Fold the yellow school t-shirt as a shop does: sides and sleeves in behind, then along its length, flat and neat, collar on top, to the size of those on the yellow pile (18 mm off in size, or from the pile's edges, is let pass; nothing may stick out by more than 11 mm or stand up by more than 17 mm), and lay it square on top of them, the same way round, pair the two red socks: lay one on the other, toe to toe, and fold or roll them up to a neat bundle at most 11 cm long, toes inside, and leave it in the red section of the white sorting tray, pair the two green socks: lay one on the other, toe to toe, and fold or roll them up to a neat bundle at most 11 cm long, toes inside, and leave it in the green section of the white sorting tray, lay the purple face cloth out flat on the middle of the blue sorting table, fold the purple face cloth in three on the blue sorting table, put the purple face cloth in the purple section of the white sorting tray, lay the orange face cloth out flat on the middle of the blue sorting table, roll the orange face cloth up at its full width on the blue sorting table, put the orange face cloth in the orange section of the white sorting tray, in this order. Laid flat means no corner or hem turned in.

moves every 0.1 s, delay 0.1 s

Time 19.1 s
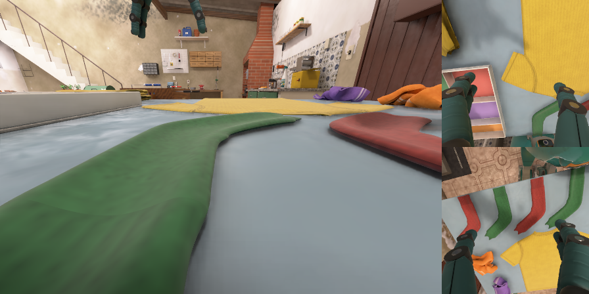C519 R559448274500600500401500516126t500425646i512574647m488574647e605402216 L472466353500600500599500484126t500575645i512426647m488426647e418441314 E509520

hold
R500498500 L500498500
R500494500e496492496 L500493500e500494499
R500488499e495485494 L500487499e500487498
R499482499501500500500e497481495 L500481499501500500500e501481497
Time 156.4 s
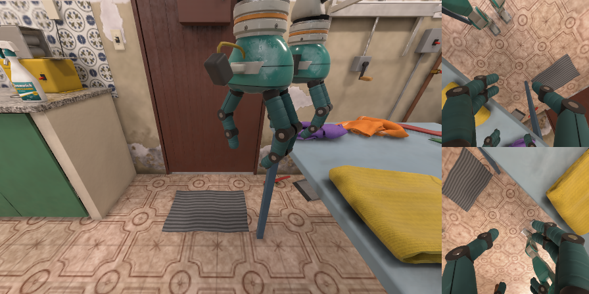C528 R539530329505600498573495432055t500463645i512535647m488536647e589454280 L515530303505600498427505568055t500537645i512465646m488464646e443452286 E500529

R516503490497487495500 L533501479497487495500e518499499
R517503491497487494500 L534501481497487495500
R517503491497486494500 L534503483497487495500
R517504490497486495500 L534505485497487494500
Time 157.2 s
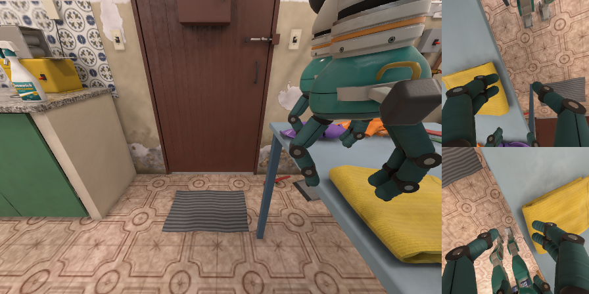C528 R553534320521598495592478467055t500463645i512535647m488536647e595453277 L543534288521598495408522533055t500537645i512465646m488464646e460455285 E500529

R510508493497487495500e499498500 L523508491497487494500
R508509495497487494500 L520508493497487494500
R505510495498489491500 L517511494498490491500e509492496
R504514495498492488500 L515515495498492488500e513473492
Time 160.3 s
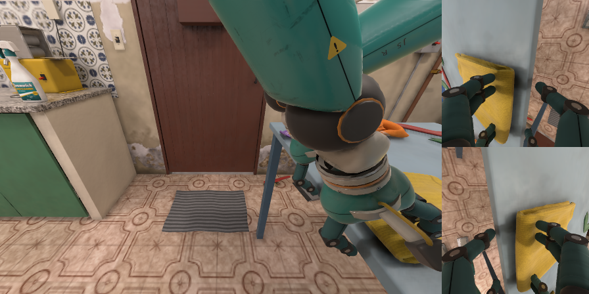C528 R561558316558581499581442499067t500457645i512541647m488541647e579467284 L558557284558581499419558501067t500543645i512458646m488459646e476454278 E500529

R499504500 L500505500
R498502500 L499503500
R497501500 L497501500
R496500500 L496500500
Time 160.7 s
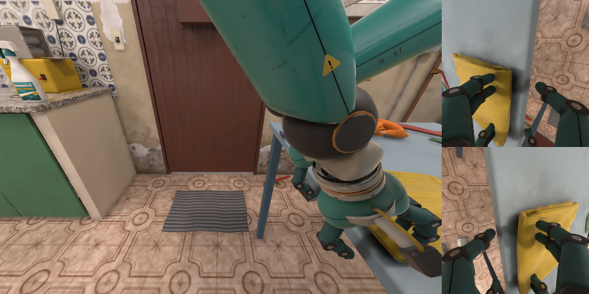C528 R560559316558581499581442499067t500457645i512542647m488541647e578468285 L558559284558581499419558501067t500543645i512458646m488459646e476454279 E500529

R495500500 L497500500
R495501500 L497500500
R495501501 L496500500
R495500501 L496500500
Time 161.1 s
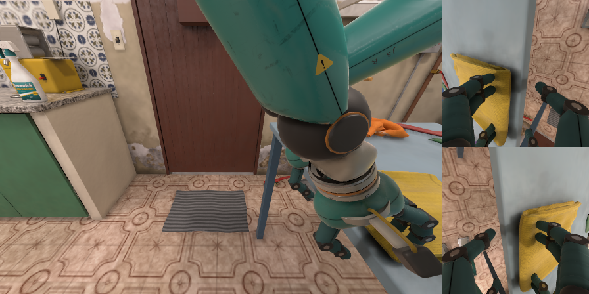C528 R558559316558581499581442499067t500457645i512542647m488542647e576468285 L556559284558581499419558501067t500543645i512458646m488458646e475454279 E500529

R495499500 L497500500
R497499500
hold
hold
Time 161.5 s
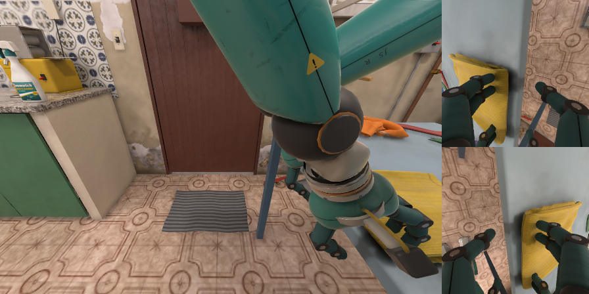C528 R557559316558581499581442499067t500457645i512542647m488542647e575468285 L555559284558581499419558501067t500543645i512458646m488459646e475453279 E500529

R500502501 L500501501
R499503501499500501500 L500502501500499501500
R500504501 L500504501
R501504501500500500500 L500504501500500500500
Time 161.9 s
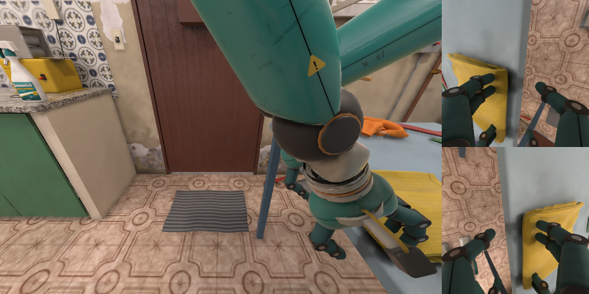C528 R557560316558582499582442499067t500457645i512542647m488542647e575469285 L555560285558582500418558501067t500543645i512458646m488459646e475453279 E500529

R500504501 L499504500
R499503500 L499502500
L500502500
hold
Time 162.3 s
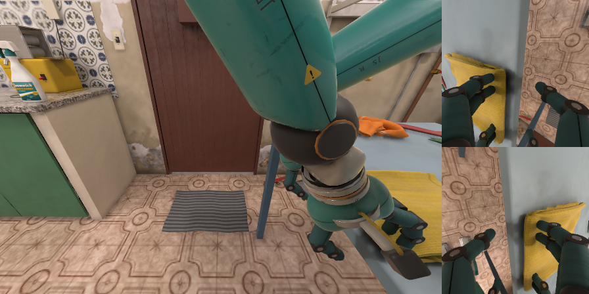C528 R557561316558581499581442499068t500457645i512542647m488542647e575470285 L555561285558581500419558501068t500543645i512458646m488458646e475455279 E500529

hold
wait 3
R500501500
R498502500 L499501500
R496502500 L497501500
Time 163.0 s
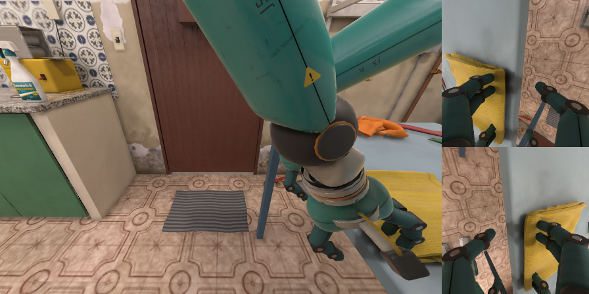C528 R556561316558581499581442499068t500457645i512543647m488542647e574470285 L555561285558581499419558501068t500543645i512458646m488458646e475455279 E500529

R495501500 L495501500
R494500500 L494500500i500502501
R493500500i500498500 L493500500
R492500500 L493500500
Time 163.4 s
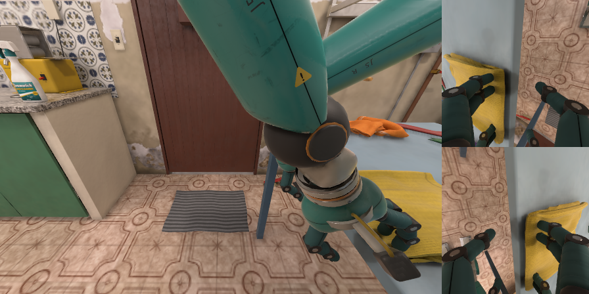C528 R554562316558582499582442499069t500457645i512543647m488543647e573471286 L553561285558581500419558501068t500543645i512457647m488457646e475454279 E500529

R492500500 L493500500
R491500500i500497500m500498500 L493500501
R491500500 L492500501e491500504
R491500500 L492500499i500503499
